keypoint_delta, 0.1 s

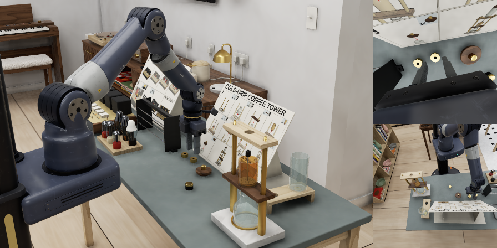R 9 707 1582, 0 100 0, 55 0 -84, 39. Base. Camera 762, -1 36 93, 100 2 0

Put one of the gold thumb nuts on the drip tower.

R499510500501500499501499499 B500500500
